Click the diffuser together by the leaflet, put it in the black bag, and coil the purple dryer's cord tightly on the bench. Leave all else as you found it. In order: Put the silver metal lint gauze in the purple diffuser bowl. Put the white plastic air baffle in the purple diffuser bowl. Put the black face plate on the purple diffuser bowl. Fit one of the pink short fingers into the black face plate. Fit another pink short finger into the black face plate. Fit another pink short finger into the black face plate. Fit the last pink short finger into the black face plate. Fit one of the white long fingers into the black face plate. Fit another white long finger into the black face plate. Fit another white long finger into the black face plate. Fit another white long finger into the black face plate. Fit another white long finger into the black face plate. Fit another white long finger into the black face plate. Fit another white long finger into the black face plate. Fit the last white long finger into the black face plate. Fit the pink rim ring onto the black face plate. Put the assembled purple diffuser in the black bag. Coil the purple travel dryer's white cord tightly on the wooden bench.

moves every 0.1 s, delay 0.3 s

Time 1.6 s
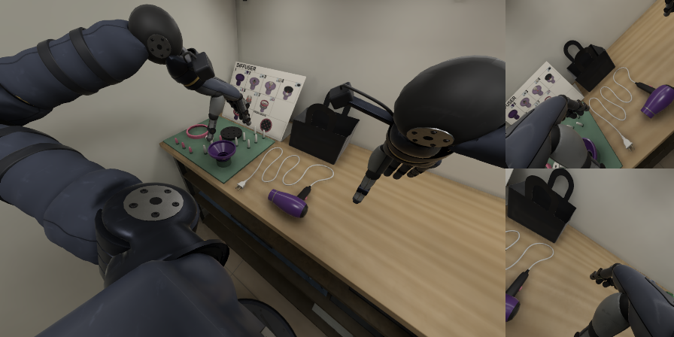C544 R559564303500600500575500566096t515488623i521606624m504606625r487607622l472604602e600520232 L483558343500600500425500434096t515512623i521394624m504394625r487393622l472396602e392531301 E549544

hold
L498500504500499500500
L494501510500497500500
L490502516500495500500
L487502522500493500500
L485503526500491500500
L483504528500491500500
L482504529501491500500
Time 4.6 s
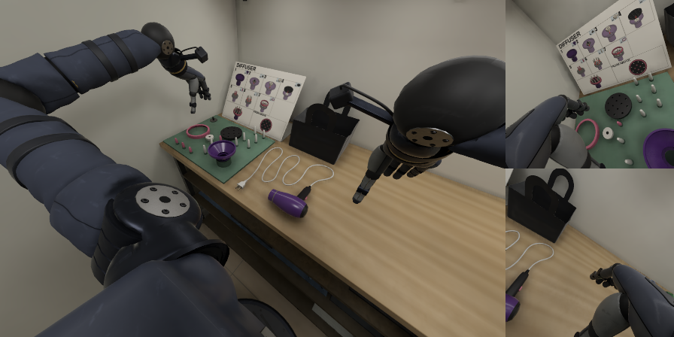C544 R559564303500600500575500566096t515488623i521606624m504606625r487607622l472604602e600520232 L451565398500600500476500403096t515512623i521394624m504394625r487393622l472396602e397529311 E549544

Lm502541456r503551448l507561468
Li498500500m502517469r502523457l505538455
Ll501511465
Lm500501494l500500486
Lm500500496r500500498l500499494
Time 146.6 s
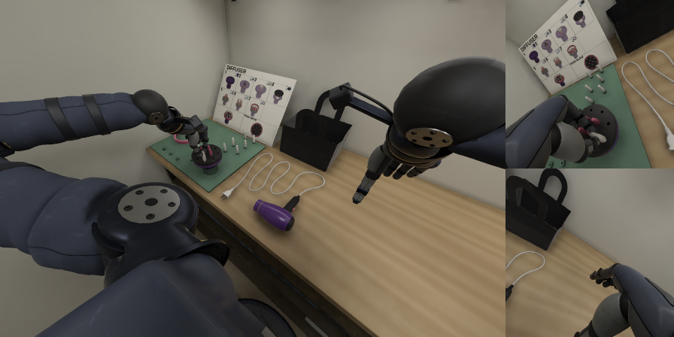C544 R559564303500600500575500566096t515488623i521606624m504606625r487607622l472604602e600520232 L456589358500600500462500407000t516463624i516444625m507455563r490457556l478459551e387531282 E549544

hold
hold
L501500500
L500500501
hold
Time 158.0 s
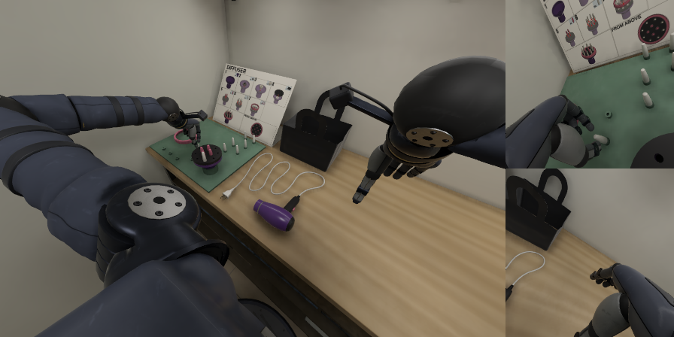C544 R559564303500600500575500566096t515488623i521606624m504606625r487607622l472604602e600520232 L439607396501600500493500400008t515470624i515436625m506457574r490459566l479461559e394534307 E549544

L500502500
L500505499
L500506499
L500505499
L500504500
hold
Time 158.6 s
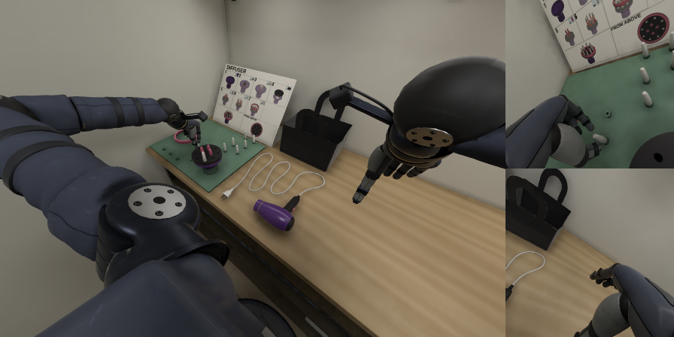C544 R559564303500600500575500566096t515488623i521606624m504606625r487607622l472604602e600520232 L438608396501600500493500400008t515470624i515436625m506457574r490459566l479461559e394534307 E549544

hold
hold
Lt500495500i500505500
hold
Lt500495500i501505500
Lt500495500i501506500
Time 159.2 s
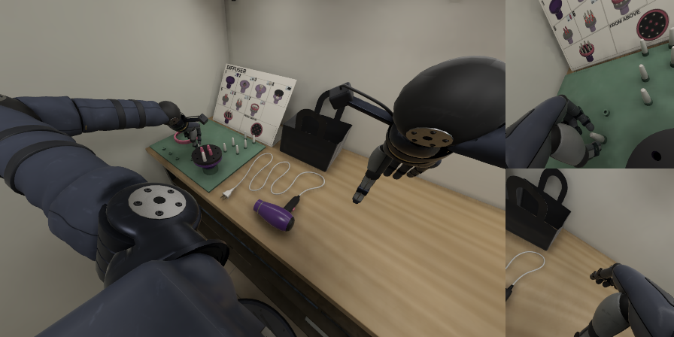C544 R559564303500600500575500566096t515488623i521606624m504606625r487607622l472604602e600520232 L439610396501600500493500400008t515470624i515436625m506457574r490459566l479461559e394535308 E549544

Lt500496500
Lt500499499i500502499
Lt500495498i500506498m500500499r500500498l500500499
Lt500491497i501509497m500500497r500500497l501500497
Lt501491497
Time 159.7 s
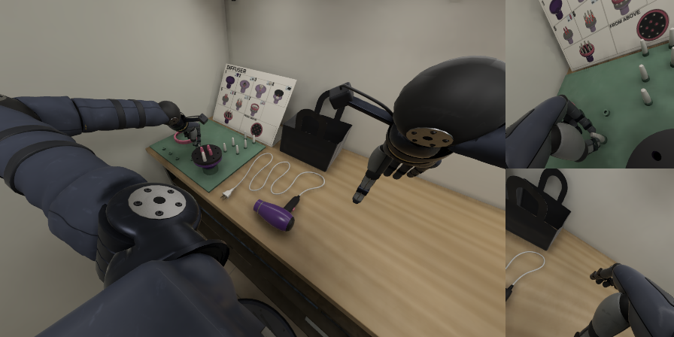C544 R559564303500600500575500566096t515488623i521606624m504606625r487607622l472604602e600520232 L438609396501600500493500400000t515464625i516443626m506456574r490459566l479461559e394535308 E549544

L500500499t501490497m500500497r500500497
Lm500500497r500500497l500500498
Lm500500497l500500498
L500500500m500500497r500500497l500500498
Lm500500497l500499498
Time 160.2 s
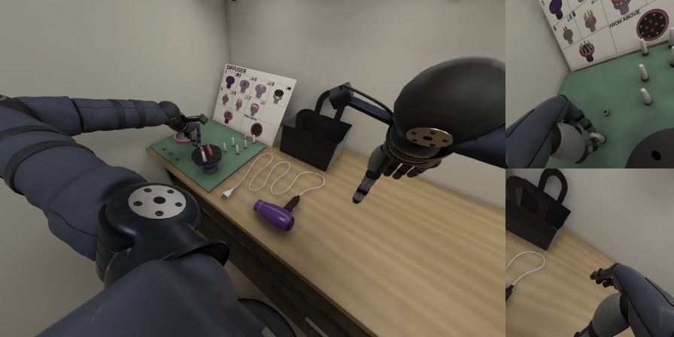C544 R559564303500600500575500566096t515488623i521606624m504606625r487607622l472604602e600520232 L438610396501600500493500400000t515463624i516444626m506456571r490460563l479461556e394535308 E549544

Lm500500497r500499497l500499498
hold
Lm500500497r500499497l500499498
L500497500
L500492499
L500485499i502509497m500499498r500499499l500499499
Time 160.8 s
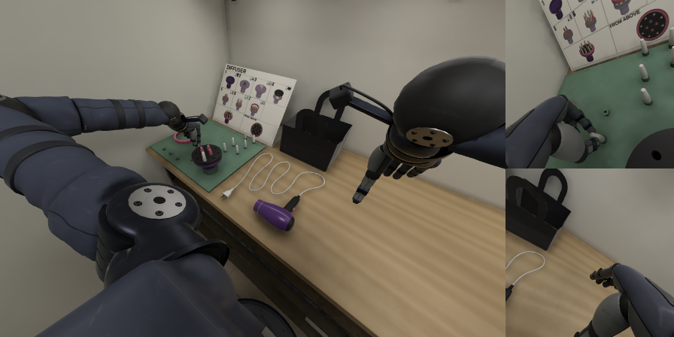C544 R559564303500600500575500566096t515488623i521606624m504606625r487607622l472604602e600520232 L438610396501600500493500400000t515463624i516444626m506456566r490459558l479459553e394535308 E549544

L500478499e497499494
L501474498500502500500e497499493
L502472498500503500500e498498493
L502472499500503500500
L502472499500503500500
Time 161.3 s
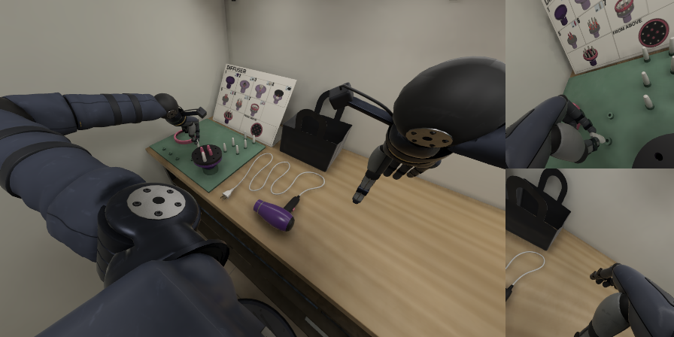C544 R559565303500600500575500566096t515488623i521606624m504606625r487607622l472604602e600520232 L438602395501600500493500400000t515463624i517444626m506455562r490458556l478458551e393534306 E549544

L502472498500503500500
L502471497500503500500t503491498r500499500
L503473496500503500500
L504477493499504500500
L508483488499504500500
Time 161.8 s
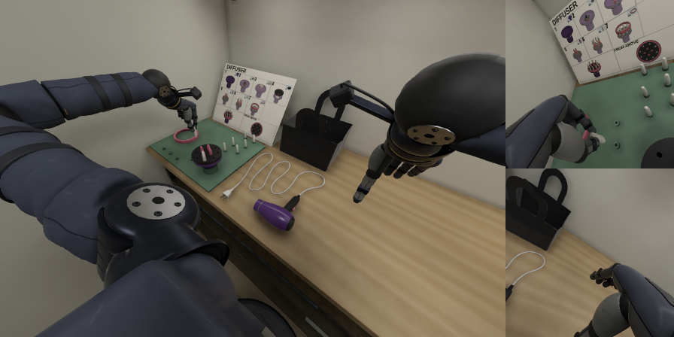C544 R559564303500600500575500566096t515488623i521606624m504606625r487607622l472604602e600520232 L440586394500600501487501401000t515463624i517444626m506455562r490458556l478458551e392532303 E549544

L512489483500503500500
L516494479500503500500
L517496477500503500500
L516497476500503500500
L515497477500503500500
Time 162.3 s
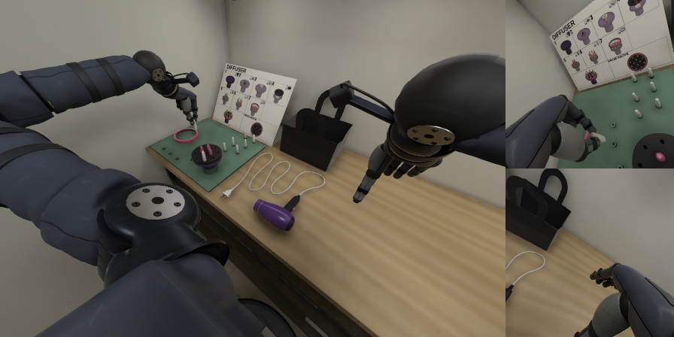C544 R559564303500600500575500566096t515488623i521606624m504606625r487607622l472604602e600520232 L444577388500600500480500402000t516463625i517444626m506455562r490457556l478458551e392530299 E549544

L515496477500504500500
L517496477499504500500e497501494
L517497477499503500500e498501496
L517498478500503500500e498500496
L516499478500503500500
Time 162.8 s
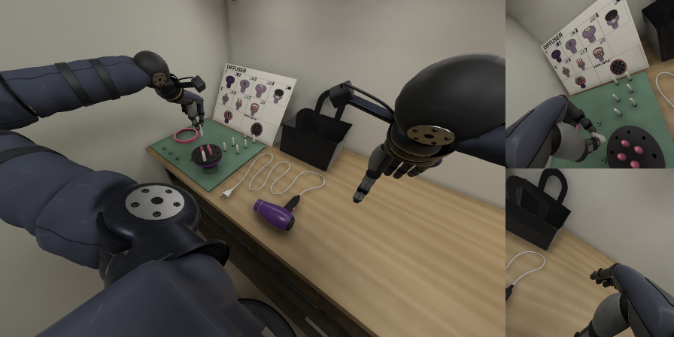C544 R559564303500600500575500566096t515488623i521606624m504606625r487607622l472604602e600520232 L453575375500600501474501403000t516463625i517444626m506455562r490457556l478458551e390528294 E549544

L515500479499503500500
L512505482499503500500
L508513487
L505519493
L502520497
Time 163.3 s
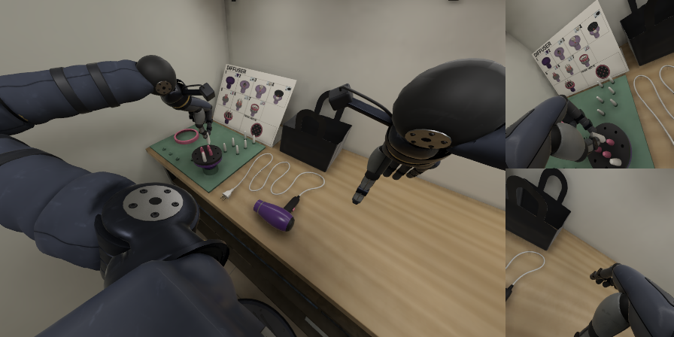C544 R559565303500600500575500566096t515488623i521606624m504606625r487607622l472604602e600520232 L461575364499600500469500405000t516463625i517444626m506455562r490457556l478458551e390529292 E549544

L501517499
L500513500
L500507500
hold
L500500500
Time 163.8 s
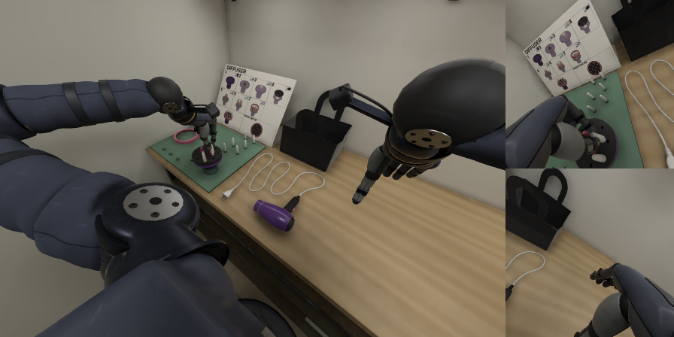C544 R559565303500600500575500566096t515488623i521606624m504606625r487607622l472604602e600520232 L463585361500600500468500405000t516463625i517444626m506455562r490457556l478458551e389529291 E549544

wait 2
L500502500
L500504501
L499504501
L499504501
hold
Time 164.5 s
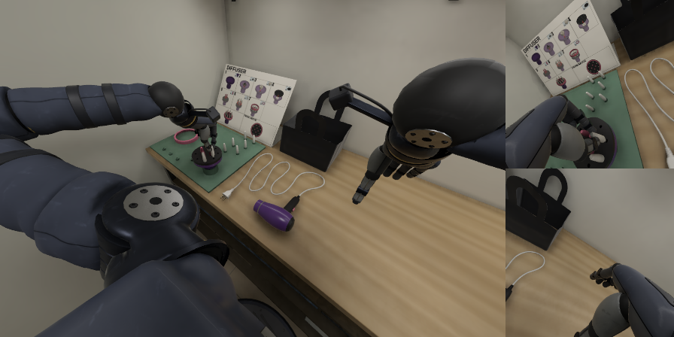C544 R559565303500600500575500566096t515488623i521606624m504606625r487607622l472604602e600520232 L463586361500600500468500405000t516463625i517444626m506455562r490457556l478458551e389529292 E549544

L500501500
L500501500
hold
hold
hold
